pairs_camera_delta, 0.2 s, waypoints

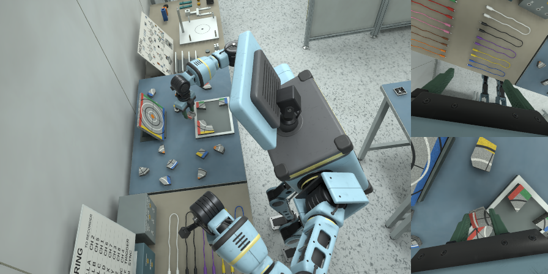R -86 -124 1632, 15 58 80, 56 -72 41, 43. L 37 308 998, 16 57 80, -19 -78 59, 110. Base. Camera 2158, -15 -57 -80

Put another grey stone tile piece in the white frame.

R: position x=+21 y=-4 z=+2 rotation rx=+3.4 ry=+13.2 rz=+18.5 grip=-10 | L: position x=+0 y=+0 z=+0
